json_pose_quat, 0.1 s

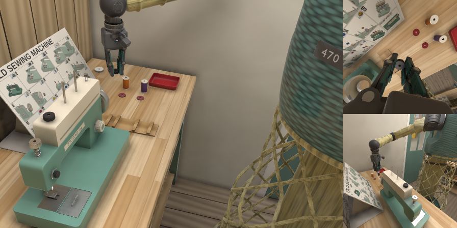R 331 -685 180, -1 0 -100, -100 6 1, 22. Base. Camera 634 266 694, -41 -70 -58, -89 45 9
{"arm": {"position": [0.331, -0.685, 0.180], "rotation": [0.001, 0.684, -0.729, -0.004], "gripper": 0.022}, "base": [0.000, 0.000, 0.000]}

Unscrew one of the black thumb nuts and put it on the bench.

{"arm": {"position": [0.325, -0.695, 0.162], "rotation": [0.001, 0.628, -0.778, 0.000], "gripper": 0.012}}
